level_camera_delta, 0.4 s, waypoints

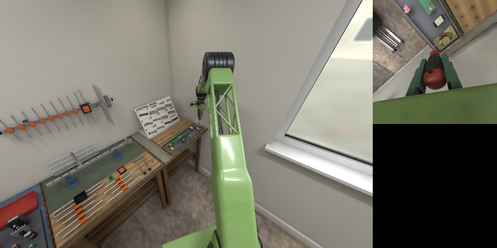R 125 592 994, 0 100 0, -40 0 92, 32. Base. Camera 760, 0 56 83, 100 0 0

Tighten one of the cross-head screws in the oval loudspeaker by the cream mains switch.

R500502500500500500468
